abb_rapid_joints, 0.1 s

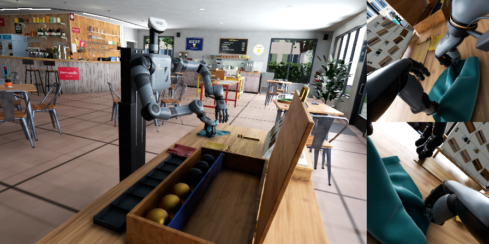R joints 25 24 -66 102 -5 -81 79, 486 9 15, 1 0 -100, 100 -7 1, 0, tips 17 44 120, 24 58 123, 6 57 123, -13 57 121. L joints 63 75 -89 121 61 -28 20, 514 134 103, -1 0 -100, -60 80 1, 69, tips 17 -4 123, 28 -90 124, 6 -90 124, -16 -90 121. Torso joints 681. Base. Camera 848 -1445 495, -34 90 -26, 93 37 6
T_ROB_R: MoveAbsJ [24.6,23.6,-65.8,102.5,-5.0,-80.8,78.8], vmax, fine, tool0;
T_ROB_R: g_MoveTo 0.0;
T_ROB_R: Set_thumb [17.3,44.0,120.2];
T_ROB_R: Set_index [24.5,57.6,123.1];
T_ROB_R: Set_middle [5.6,56.8,122.5];
T_ROB_R: Set_ring [-13.4,56.7,121.1];
T_ROB_L: MoveAbsJ [63.4,74.8,-89.4,121.3,61.2,-27.8,19.6], vmax, fine, tool0;
T_ROB_L: g_MoveTo 69.3;
T_ROB_L: Set_thumb [16.7,-4.1,123.2];
T_ROB_L: Set_index [27.5,-89.8,124.4];
T_ROB_L: Set_middle [5.6,-90.1,124.5];
T_ROB_L: Set_ring [-16.5,-90.2,121.2];
Set_torso [681.3];
Set_base [0.0,0.0,0.0];

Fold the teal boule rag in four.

T_ROB_R: MoveAbsJ [24.4,23.7,-65.9,102.6,-4.9,-80.9,78.8], vmax, fine, tool0;
T_ROB_R: Set_thumb [21.3,68.0,107.2];
T_ROB_R: Set_index [23.5,41.4,116.4];
T_ROB_R: Set_middle [5.6,50.5,120.1];
T_ROB_R: Set_ring [-13.4,54.8,121.1];
T_ROB_L: MoveAbsJ [63.4,74.8,-89.4,121.2,61.3,-27.8,19.5], vmax, fine, tool0;
T_ROB_L: g_MoveTo 69.7;
T_ROB_L: Set_thumb [16.7,-3.8,123.2];
T_ROB_L: Set_index [27.2,-90.0,124.4];
T_ROB_L: Set_middle [5.6,-90.3,124.5];
T_ROB_L: Set_ring [-16.2,-90.4,121.1];
Set_base [0.1,0.0,0.0];
